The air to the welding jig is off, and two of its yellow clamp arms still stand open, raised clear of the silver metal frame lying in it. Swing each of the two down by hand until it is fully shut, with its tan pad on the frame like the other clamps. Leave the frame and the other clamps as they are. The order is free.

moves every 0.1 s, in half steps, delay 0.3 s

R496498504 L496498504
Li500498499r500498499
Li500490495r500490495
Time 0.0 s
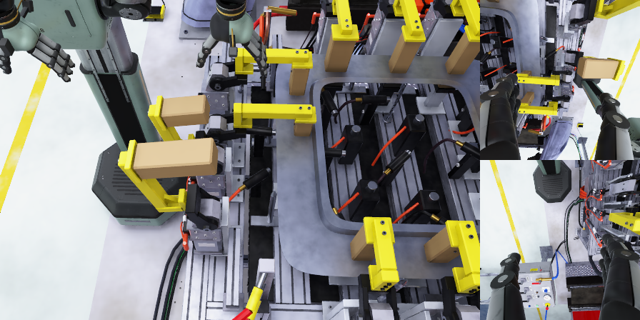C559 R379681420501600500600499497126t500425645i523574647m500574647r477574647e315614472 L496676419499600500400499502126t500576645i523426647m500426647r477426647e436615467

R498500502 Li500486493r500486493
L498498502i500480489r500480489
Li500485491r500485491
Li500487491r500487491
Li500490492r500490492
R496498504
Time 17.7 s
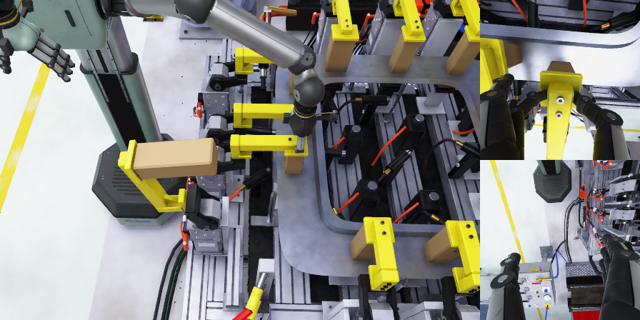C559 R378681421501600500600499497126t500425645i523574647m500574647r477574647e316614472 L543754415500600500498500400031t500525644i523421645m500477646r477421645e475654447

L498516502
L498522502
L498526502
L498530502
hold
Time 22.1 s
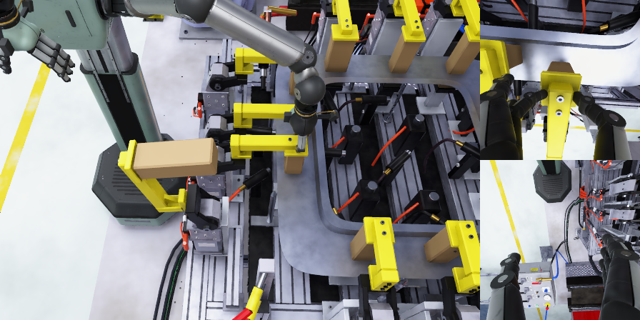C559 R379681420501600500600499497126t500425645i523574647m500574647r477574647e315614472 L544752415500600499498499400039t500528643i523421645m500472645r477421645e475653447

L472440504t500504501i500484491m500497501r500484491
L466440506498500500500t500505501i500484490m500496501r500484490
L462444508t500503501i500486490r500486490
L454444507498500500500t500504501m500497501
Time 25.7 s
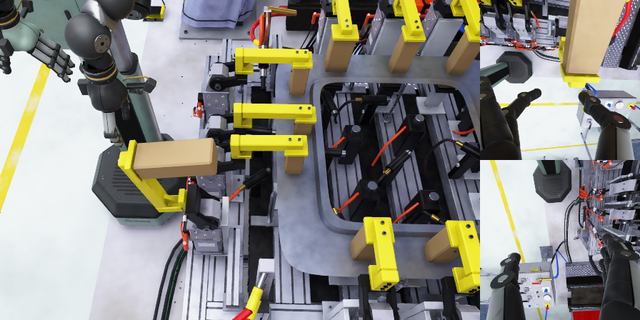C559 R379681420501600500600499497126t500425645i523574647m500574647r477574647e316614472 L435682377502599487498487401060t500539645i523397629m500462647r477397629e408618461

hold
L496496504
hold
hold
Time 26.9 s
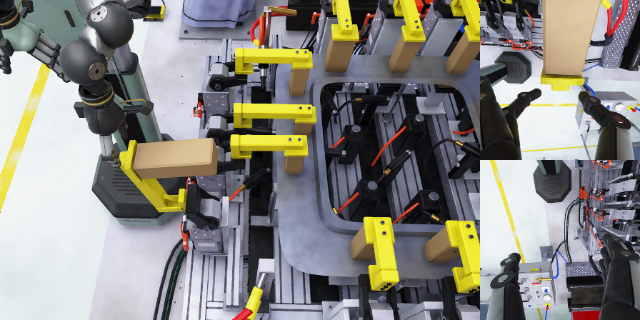C559 R379681420501600500600499497126t500425645i523574647m500574647r477574647e316614472 L435687367503599490498490401060t500539645i523397629m500462647r477397629e414623452

L498526500506500498500t500492499i500502502m500513498r500502502
L500526500506500498500t500498500i500501500m500502500r500501500
L502524500506500498500t500495499m500507499
L502520502504500498500t500499501i500499499m500497501r500499499
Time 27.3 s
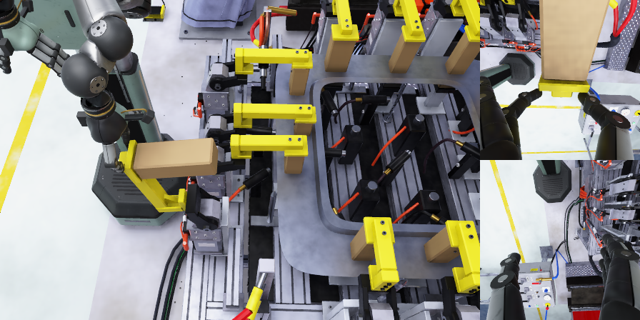C559 R379681420501600500600499497126t500425645i523574647m500574647r477574647e316614472 L435692367504600494498494400056t500538645i523397629m500464647r477397629e414625450

L500518504504500498500i500496496r500496496
L500510504i500496496r500496496
Li500496496m500499500r500496496
Li500498498r500498498
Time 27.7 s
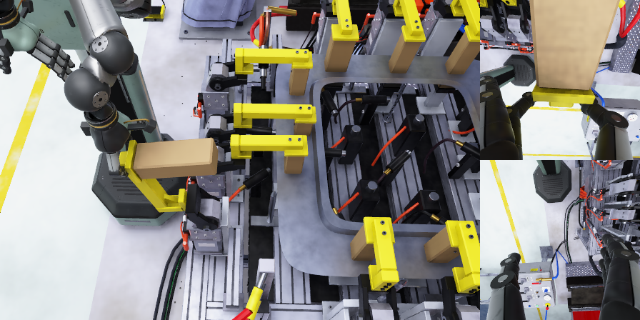C559 R379681420501600500600499497126t500425645i523574647m500574647r477574647e316614472 L436697367505600498497498400047t500534645i523401632m500469646r477401632e414627446

Lt500498500i500497497m500502500r500497497
Lt500494500m500505500
hold
Lt500494499m500505500
Lt500494499m500505500
Lt500499499m500505500
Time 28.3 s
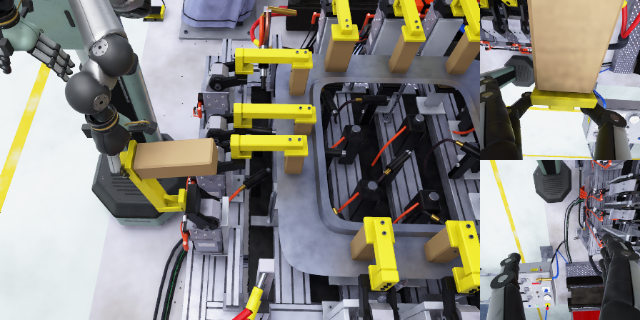C559 R379681420501600500600499497126t500425645i523574647m500574647r477574647e316614472 L436698367506600499497499400046t500533645i523401632m500469647r477401632e413628446

Lm500505500
Lm500505500
Lt500493499m500508498
Lt500479494i500499499m500526489r500499499
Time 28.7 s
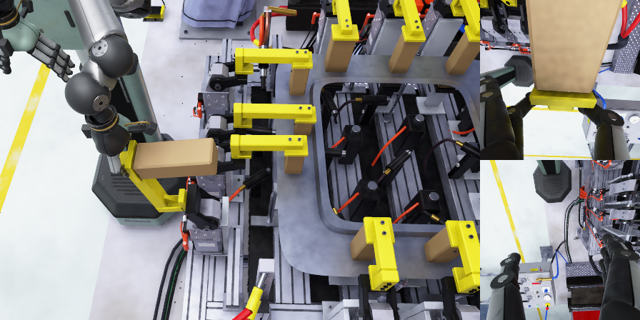C559 R379681420501600500600499497126t500425645i523574647m500574647r477574647e316614472 L436698367506600499497499400036t500529645i523401633m500475646r477401633e413628446

Lt500467487i500502502m500541477r500502502
Lt500465484i500505504m500545472r500505504
Lt500465484i500506504m500546471r500506504
Li500506504r500506504
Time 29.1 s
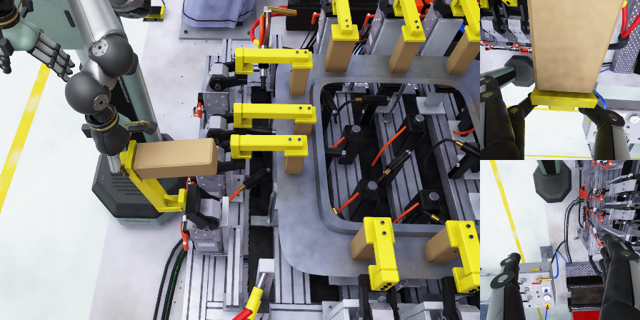C559 R379681420501600500600499497126t500425645i523574647m500574647r477574647e316614473 L436698367506600499497499400033t500529645i523402633m500478646r477402633e413628446

Li500505504r500505504
Li500507504r500507504
hold
hold
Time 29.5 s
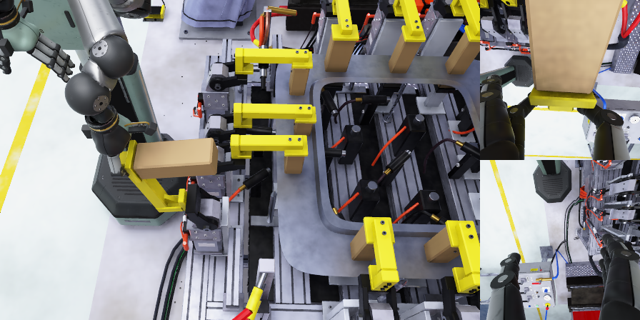C559 R379681420501600500600499497126t500425645i523574647m500574647r477574647e316614473 L436698367506600499497499400031t500527644i523409638m500478646r477409638e413628446

L504494504i500504502r500504502
L510490503500500498500i500505502r500505502
L520486503500500494500
L530480502498498492500i500504502r500504502
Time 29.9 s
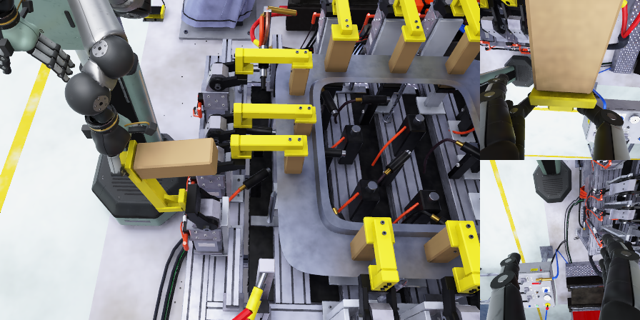C559 R379681420501600500600499497126t500425645i523574647m500574647r477574647e316614473 L436698367506600499497499400031t500527644i523415642m500478646r477415642e413628446

L542474502498498492500
L550472501498498492500
L558470503497498490500
L562470503497498488500
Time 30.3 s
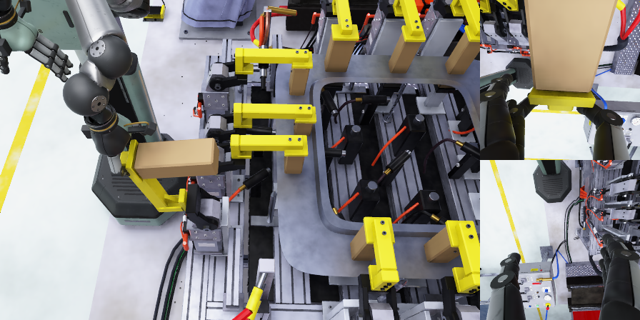C559 R377681420502600500600498497126t500425645i523574647m500574647r477574647e316614473 L437698366509600499496499400031t500526644i523420644m500478646r477420644e413629445

L564472502497498488500
R504500504 L562474503497498486500
L566476502497498486500
L566478504497498486500
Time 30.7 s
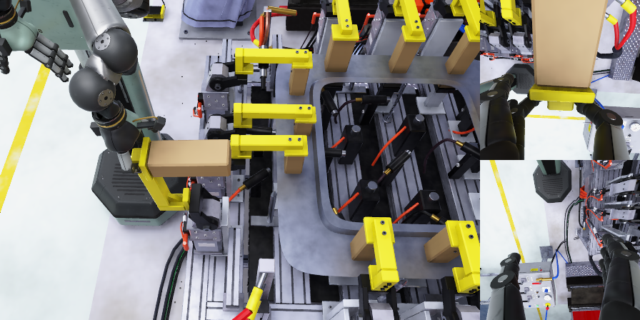C559 R378681420502600500600498497126t500425645i523574647m500574647r477574647e316614473 L445694366515599499496499400031t500526644i523421645m500478646r477421645e415629445

L570482504499498486500
L570484502499498486500
L572488504497498488500
L572490504497498488500
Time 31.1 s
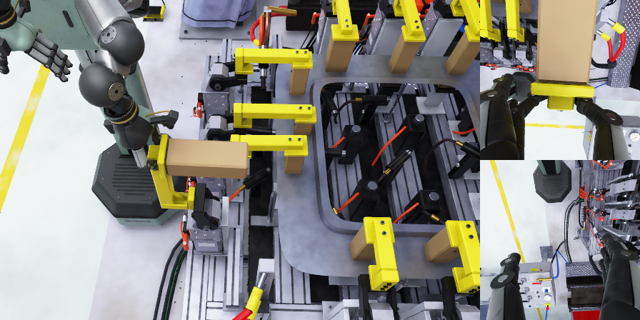C559 R377681420502600500600498497126t500425645i523574647m500574647r477574647e316614472 L456690366524597498496499400031t500526644i523421645m500478646r477421645e416630443

L570494504499498488500
L568496504499498490500
L568498504497496490500
L570502506497496488500
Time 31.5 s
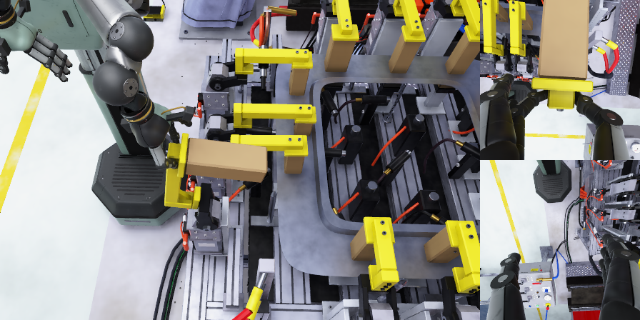C559 R377681420502600500600498497126t500425645i523574647m500574647r477574647e316614472 L465688365530595498496499400031t500526644i523421645m500478646r477421645e417631441

L570504506499498488500
L570506504499498490500
L570508504499496490500
R510498503 L570512502499498490500
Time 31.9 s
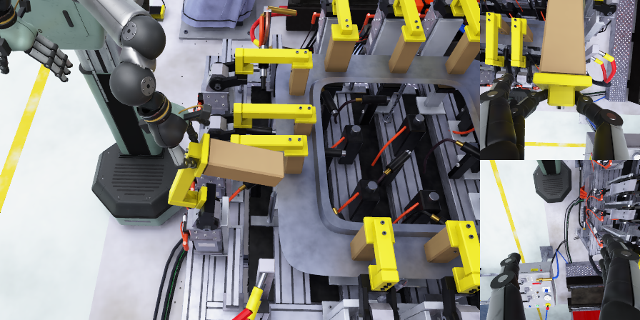C559 R377681420502600500600498497126t500425645i523574647m500574647r477574647e316614472 L477688365536593497496498400031t500526644i523421645m500478646r477421645e419634439

L568514502499498490500
L566516504500498492500
L564518504500498492500
L564518506500498492500
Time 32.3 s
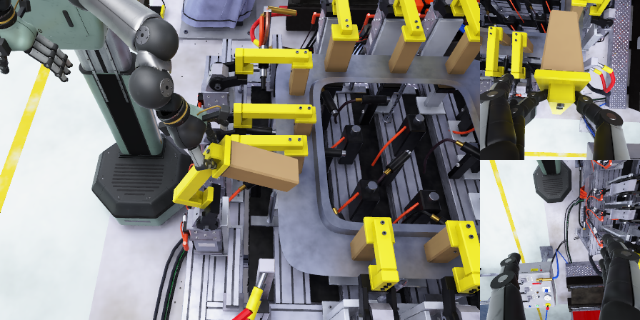C559 R377681421502600500600498497126t500425645i523574647m500574647r477574647e316614472 L486688365541591497496498400031t500526644i523421645m500478646r477421645e422636437

L564520504500498492500
L564522502500498492500
L564526502500498492500
L562528503
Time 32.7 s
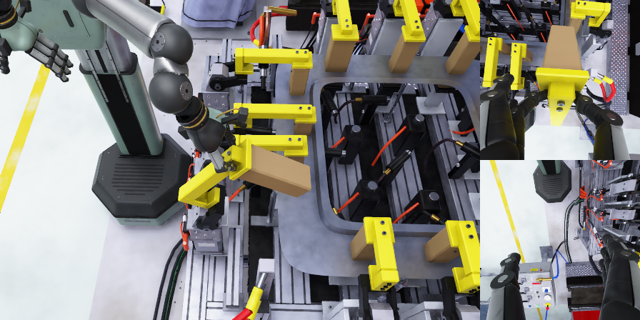C559 R378681420502600500600498497126t500425645i523574647m500574647r477574647e316614472 L497690365545589497496498400031t500526644i523421645m500478646r477421645e425639434

L560530501500498494500
L560532501500498492500
R504500502 L558536499
L554536499500500494500
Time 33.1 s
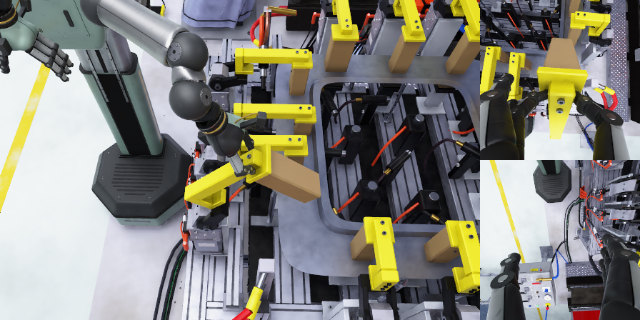C559 R378681421502600500600498497126t500425645i523574647m500574647r477574647e316614472 L507694364548588497497498400031t500526644i523421645m500478646r477421645e430644432

L552538499500500494500
L550540499
L546542499500500496500
L544542500500500496500
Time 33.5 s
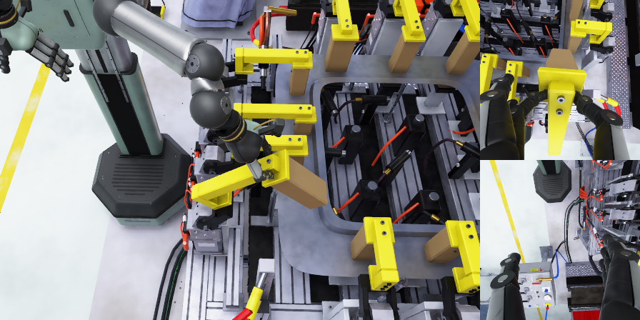C559 R378681421501600500600499497126t500425645i523574647m500574647r477574647e316614472 L517699364552586497497498400031t500526644i523421645m500478646r477421645e435648429

L544544500500500496500
L544546500500500496500
L542546498500502496500
L540544498500502496500
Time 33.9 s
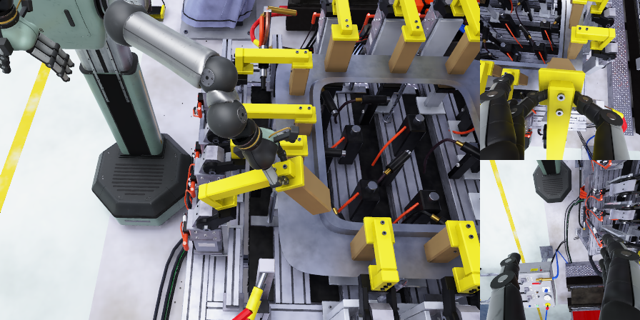C559 R378681421501600500600499497126t500425645i523574647m500574647r477574647e316614472 L526705363554584497497499400031t500526644i523421645m500477646r477421645e440653427

L538544500500500496500
L536544500498500496500
L534546500500500496500
L534546500500500496500
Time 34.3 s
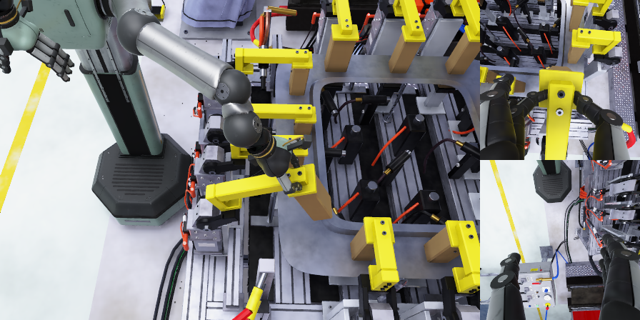C559 R378681421501600500600499497126t500425645i523574647m500574647r477574647e316614472 L535713363556583497497499400031t500526644i523421645m500477646r477421645e445659426

L530544500
L526542503500502496500
L522538503
L518536503
